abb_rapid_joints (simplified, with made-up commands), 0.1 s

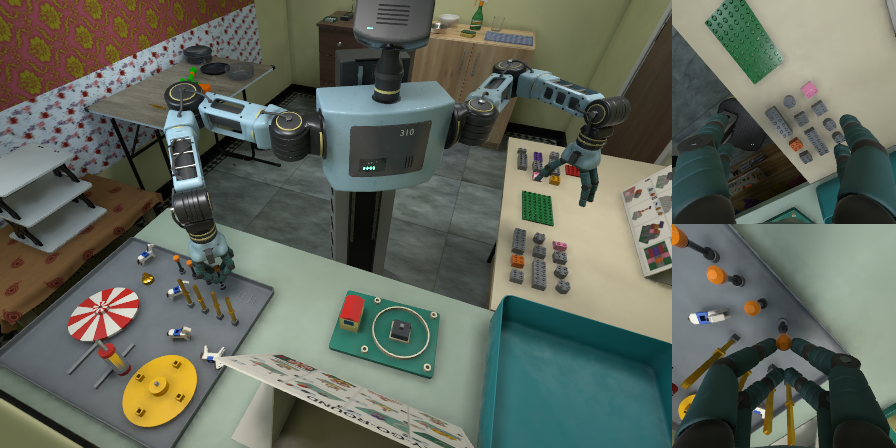R joints 74 124 -90 134 87 -74 -93, 239 -452 873, 1 0 -100, -23 97 0, 11, tips 18 -14 131, 19 14 131, -19 7 130, -19 -6 130. L joints 85 142 -77 131 -80 95 13, 168 505 977, 0 -1 -100, 92 39 0, 112, tips 19 66 131, 19 -66 131, -19 -66 131, -19 66 131. Torso joints 654. Base. Camera 838 -254 1575, -72 12 -69, 16 99 1
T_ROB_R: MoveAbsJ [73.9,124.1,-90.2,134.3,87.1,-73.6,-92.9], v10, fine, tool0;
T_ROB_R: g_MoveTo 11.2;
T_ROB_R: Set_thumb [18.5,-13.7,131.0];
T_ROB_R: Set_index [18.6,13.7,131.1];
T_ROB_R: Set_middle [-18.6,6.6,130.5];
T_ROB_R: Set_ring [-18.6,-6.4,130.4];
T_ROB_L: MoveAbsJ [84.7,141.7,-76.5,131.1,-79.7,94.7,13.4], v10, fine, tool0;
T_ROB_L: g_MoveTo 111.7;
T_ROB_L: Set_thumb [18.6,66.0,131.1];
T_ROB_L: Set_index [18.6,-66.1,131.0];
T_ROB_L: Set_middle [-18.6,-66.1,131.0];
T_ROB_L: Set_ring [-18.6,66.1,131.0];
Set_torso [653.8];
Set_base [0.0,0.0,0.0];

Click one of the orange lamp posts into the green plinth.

T_ROB_R: MoveAbsJ [74.1,124.3,-89.3,134.4,87.9,-74.5,-93.1], v40, fine, tool0;
T_ROB_R: g_MoveTo 0.0;
T_ROB_R: Set_thumb [18.5,-9.8,129.8];
T_ROB_R: Set_index [18.6,6.7,129.1];
T_ROB_R: Set_middle [-18.6,2.8,129.0];
T_ROB_R: Set_ring [-18.6,-2.6,129.0];
T_ROB_L: Set_thumb [18.6,66.1,131.0];
Set_base [-0.1,-0.2,0.0];
